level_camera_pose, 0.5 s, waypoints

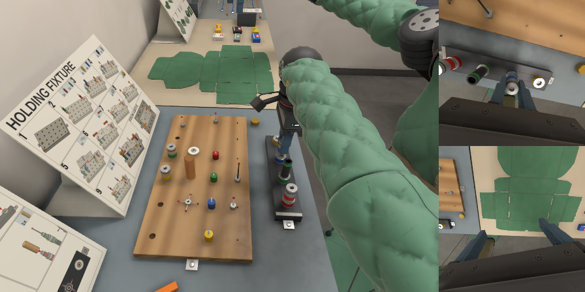R 54 243 985, 0 100 0, -22 0 98, 110. L 168 453 505, 0 100 0, 4 0 100, 24. Base. Camera 516, 0 67 74, 100 -1 0
R513561496500600500478500598110 L542613376500600500504500600024 B500500500

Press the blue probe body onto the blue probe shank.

L542618376500600500504500600000
